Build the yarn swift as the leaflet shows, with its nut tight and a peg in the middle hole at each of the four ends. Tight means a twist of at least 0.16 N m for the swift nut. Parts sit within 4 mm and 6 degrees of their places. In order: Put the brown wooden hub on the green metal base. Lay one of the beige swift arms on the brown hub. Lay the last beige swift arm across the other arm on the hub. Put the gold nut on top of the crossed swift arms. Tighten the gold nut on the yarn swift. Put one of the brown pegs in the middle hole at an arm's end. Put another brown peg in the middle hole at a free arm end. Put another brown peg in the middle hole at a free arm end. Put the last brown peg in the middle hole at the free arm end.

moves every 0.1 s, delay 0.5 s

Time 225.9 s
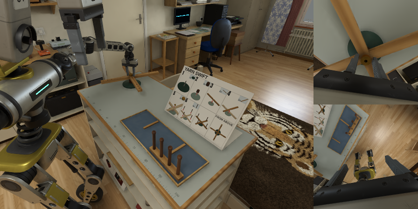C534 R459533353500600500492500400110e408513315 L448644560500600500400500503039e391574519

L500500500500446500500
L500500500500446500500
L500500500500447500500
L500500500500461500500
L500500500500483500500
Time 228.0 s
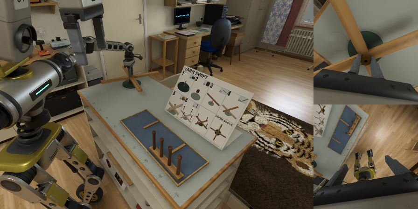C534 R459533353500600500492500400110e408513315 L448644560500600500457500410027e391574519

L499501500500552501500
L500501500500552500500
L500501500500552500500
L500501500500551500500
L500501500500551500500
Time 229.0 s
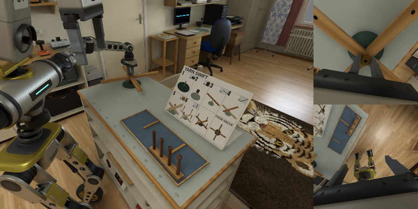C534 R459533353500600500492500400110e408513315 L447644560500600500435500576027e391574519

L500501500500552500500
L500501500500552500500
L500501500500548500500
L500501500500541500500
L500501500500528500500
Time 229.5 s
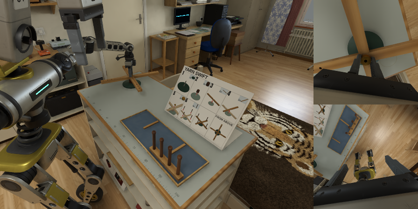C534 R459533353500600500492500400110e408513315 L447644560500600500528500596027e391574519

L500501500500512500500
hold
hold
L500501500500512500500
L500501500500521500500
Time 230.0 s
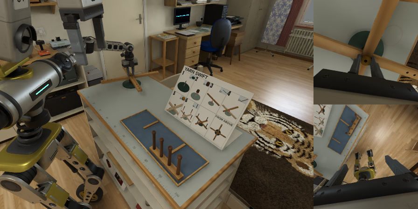C534 R459533353500600500492500400110e408513315 L447644561500600500591500540027e391574519

L500501500500515500500
hold
hold
L500501500500501500517
hold
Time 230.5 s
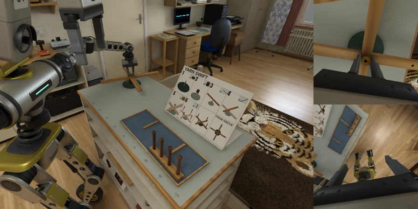C534 R459533353500600500492500400110e408513315 L447644561500600500597500524027e391574519

hold
hold
L500498500
L500493500
L501487499
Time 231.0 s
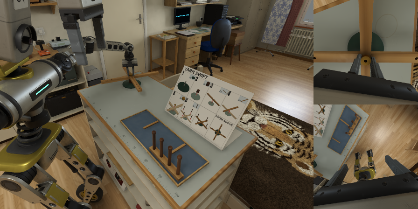C534 R459533353500600500492500400110e408513315 L447645561500600500599500516044e391574519

L502482493501497500503
L503480485502494501497
L507487475503490501500
L511495465503486501500
L513499459504484501500
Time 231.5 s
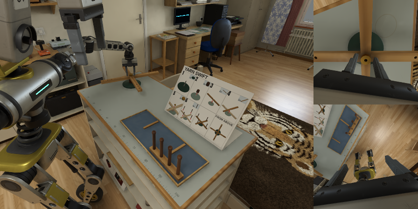C534 R459533354500600500492500400110e408513315 L448642560500600500599500516044e390573519

L514499458504483502500
L513499458504482502500
L512499458504482502503
L512499458504483503500
L513499457503483503496
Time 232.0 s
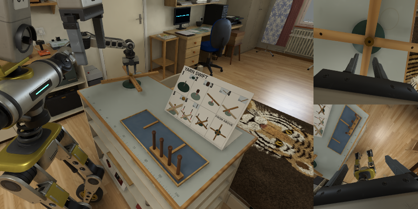C534 R459533354500600500492500400110e408513315 L452636545498600506593500536041e387566518

L513499457503482503500
L512499457504482504500
L512499456503483504500e532532487
L513499456503483504500e533521485
L513498457503483504500e534512484
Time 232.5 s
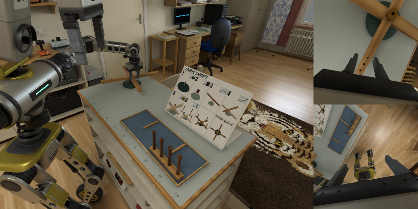C534 R459533353500600500492500400110e408513315 L460635521490599512576500565042e394577518

L512498457502483504500e533503484
L511499457502483504500e531496485
L511499457502482505500e530493484
Re498498502 L511498457501482505500e530493481
L512497457501483504500e529493479
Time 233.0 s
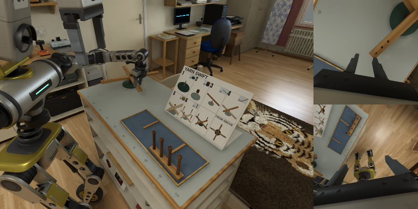C534 R459533354500600500492500400110e408513315 L467634497478597513551500586040e411592511

L512499456501483504500e528495477
L513500456500483505500e527494476
L513499456500483505500e526489476
L513498456500483505500e524486475
L512497455499483504500e522485474
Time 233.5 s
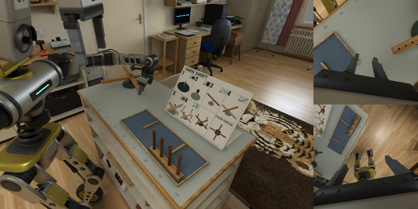C534 R459533354500600500492500400110e408512316 L474633473466594507520500598040e428589502

L512498454499483504500e520486473
L513499455499483504500e519493471
L514499456499483504500e515501471
L514498455498483504500e514503470
L513498454497483505500
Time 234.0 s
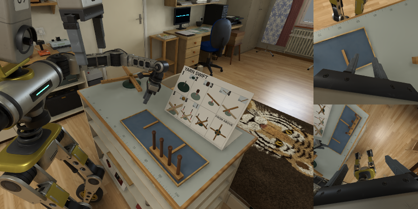C534 R459533354500600500492500400110e408512316 L482632449457590494487500599040e443582488

L514498455497483504500
L514499456498483504500
L513500455497483504500
L513500455497483503500
L511503460498485503500
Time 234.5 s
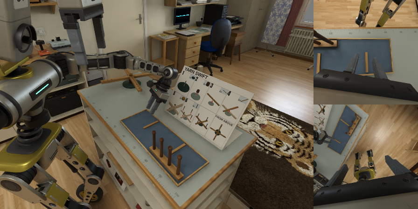C534 R459533353500600500492500400110e408513316 L489631423454586477455500589040e452582471

L507506466498488502500
L502509476498493501500
L498509487
L498505495
hold
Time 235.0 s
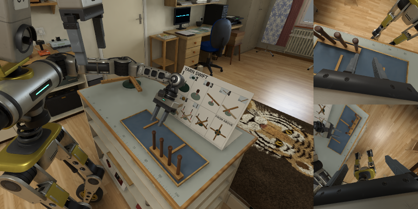C534 R459533353500600500492500400110e408513316 L497631399458581459430499571040e456584454

hold
hold
L500500500
hold
hold
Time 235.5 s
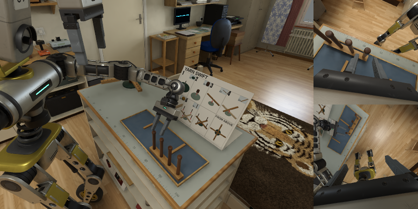C534 R459533354500600500492500400110e408513316 L497635392460580455425500567040e456586451

Re499493495 L497505497e499499501
L493512494
L490520489500499500500
L489526486
L490521488
L492514492
L496506496
L499502499
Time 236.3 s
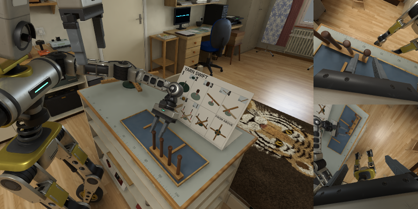C534 R459533353500600500492500400110e408511315 L494640389460580455425500566040e455588451

hold
L500500500500500500460
hold
hold
hold
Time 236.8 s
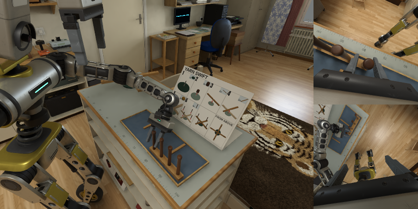C534 R459533353500600500492500400110e408511315 L491646385460580455425500566040e454592451

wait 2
L500494500
L499485500
L498472502
L497462507500502500500
L492464519500507500500
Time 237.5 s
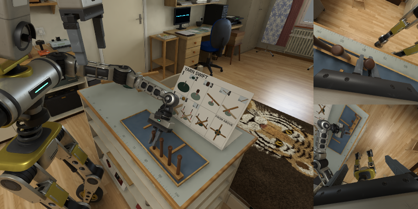C534 R459533354500600500492500400110e408511315 L491646385460580455425500566014e454592451

L486473532500511500500
L480486543500514500500
L476495550500516501500
L476499553500517501500
L477500553500518501500
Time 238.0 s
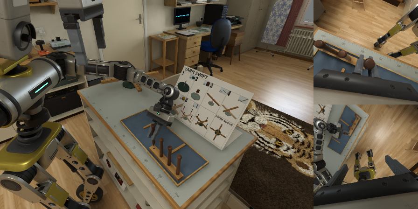C534 R459533353500600500492500400110e408511315 L490633388459580456427500568014e455585457

L477500553500518501500
L478501554501518501500
L480501554501518500500e483491529
L481500553500518500500e484482527
L481499553500518500500e483477526
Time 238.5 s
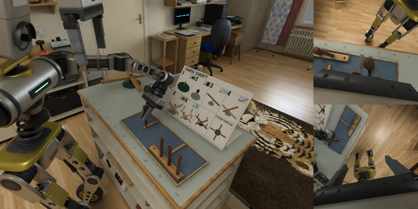C534 R459533354500600500492500400110e408511315 L478627413449580469448501586014e449583477

L482498554500517501500e481481524
Re500498498 L483498555500517501500e479482523
L482498555501517500500e478481521
L483498555501517500500e477484520
L485498555500518500500e476490519
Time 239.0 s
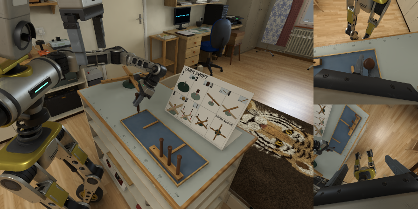C534 R459533353500600500492500400110e408511315 L466627442442580488480500598014e439576493

L486499554500518500500
L486500554501517500500
L488499556501517500500e471500517
L489499557501518500500e471497515
L489498556501518500500e471499513
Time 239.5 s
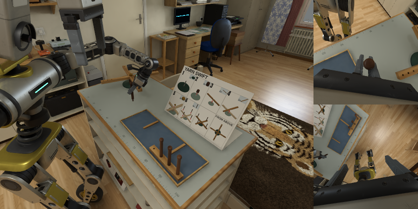C534 R459533353500600500492500400110e408511314 L456626472440580507513500599014e426567505

L489498556501517500500e470503512
L491498556500517500500e469508511
L492498555500518500500
L492498555501518500500
L492497556501517500500
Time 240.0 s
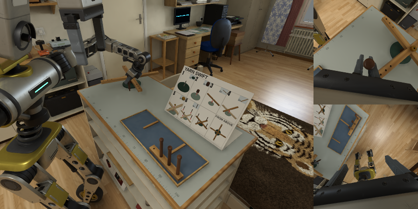C534 R459533354500600500492500400110e408511314 L448626503446580527545500589014e409568514

L493496557501517500500e473513504
L493497557501518500500e474510503
L493498556501518499500e476509502
L493498557502517499500e479509501
L494496557501517499500e484507500
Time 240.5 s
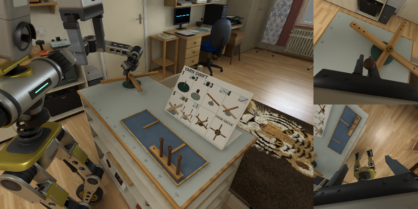C534 R459533354500600500492500400110e408511315 L442625534458580542571501570014e392575518

L495494556501517499500e487505499
L496495555501517499500e492503499
L496497556501518500500e497501500
L497497557501518499500
L499497555501517499500
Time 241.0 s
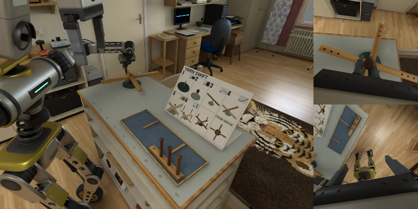C534 R459533353500600500492500400110e408511315 L437624564474580554590501543014e381580519

L500501545501514499500
L500506533501511499500
L501509520501506499500
L502510509501502499500
L502507503
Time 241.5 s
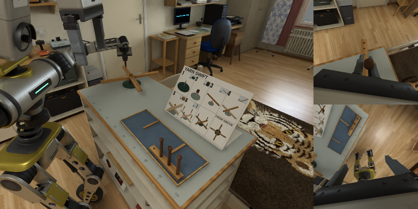C534 R459533354500600500492500400110e408512315 L434623595493581559599501511014e381580519

L501502501
hold
hold
hold
hold
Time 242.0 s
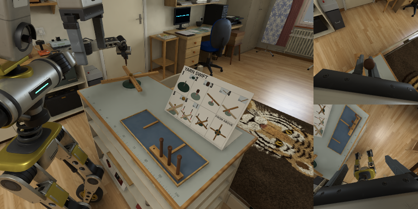C534 R459533354500600500492500400110e408512315 L433627607501580560600500498014e387577519

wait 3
L497501499
L493502499
L492503499
L493502499
L497501499
hold
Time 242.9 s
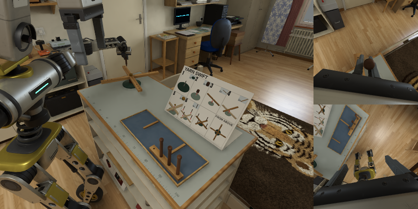C534 R459533353500600500492500400110e408512315 L433627607501580560600500498014e386578519

hold
L500500500
hold
hold
L500501499
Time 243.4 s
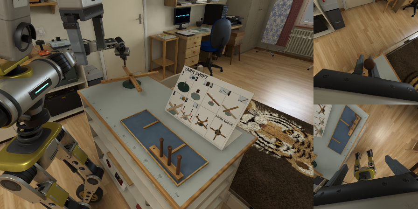C534 R459533354500600500492500400110e408512315 L430628607501580560600500498014e383579519

L500502499
L500504499
L500505500
L499505500
L500505500
L500505500
L500505500
L500505500
L500504500
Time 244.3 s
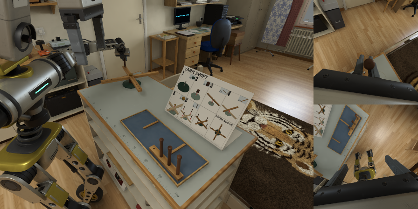C534 R459533354500600500492500400110e408512315 L430630607501580560600500498014e383579519

L500504500
L500504500
L500503500
hold
hold
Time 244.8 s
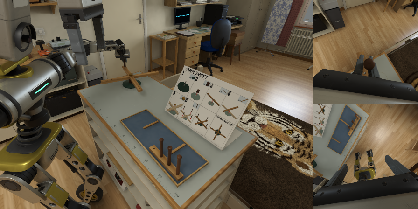C534 R459533354500600500492500400110e408512315 L430633607501580560600500498014e383579519

hold
L501500500500501500522
hold
hold
hold
L499498498
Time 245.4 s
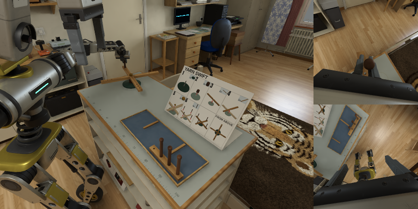C534 R459533353500600500492500400110e408512315 L430634607501580560600500498014e384579519

L499493494
L499484488
L499474480
L501471472500497500504
L505476464500492500500
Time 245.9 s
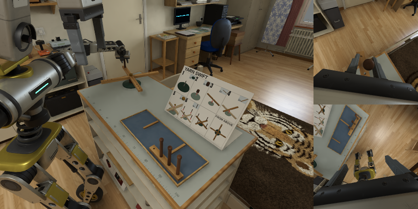C534 R459533354500600500492500400110e408512315 L430634607502580560600500497036e383579519

L509486459499488500500e498502500
L511496456499484501500e505501500
L513502454499482500500
L514504453499482500500
L514504453499482500500
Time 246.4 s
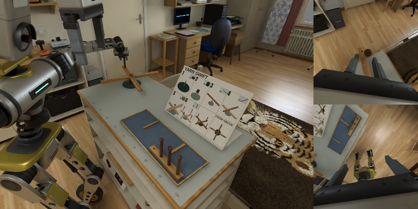C534 R459533353500600500492500400110e408512315 L431623596500580560600499500040e373580518

L513504453498482501500
L513503452498482500500
L513503451499482500500
L514503451499482500500
L515503452498481500500
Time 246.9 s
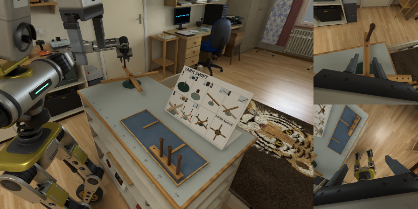C534 R459533354500600500492500400110e408512315 L438621571483580557595499530040e379579519

L514503452498481500500
L514502452499482500500e530491492
Re500498498 L514502451499483500500e530486491
L514502451499482499500e530485489
L515501453499482499500e529489488
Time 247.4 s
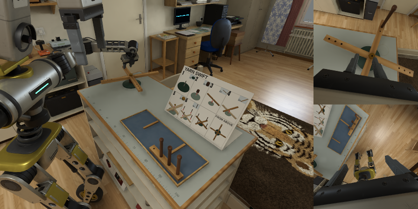C534 R459533354500600500492500400110e408512315 L445622545465581547580499561040e394575518

L515502454499482499500
L515502453499482499500
L515502452499482499500
L515501452499482499500
L515501452500482499500
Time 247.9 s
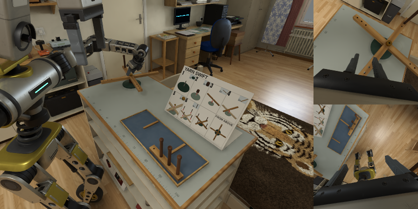C534 R459533353500600500492500400110e408511315 L454623518453582531554499584040e411569513

L515502452500482499500e522497483
L516502453499482499500e522497482
L517501453499482499500e520499482
L517502453500482499500e520500481
L517502453500482499500
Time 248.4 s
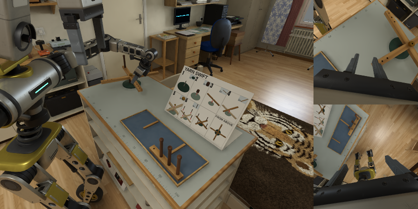C534 R459533353500600500492500400110e408511315 L462624492446583513523500597040e425568505

L517501453500482499500
L517501452500482499500
L517502451500483499500
L517502452500483499500
L517500453500482499500
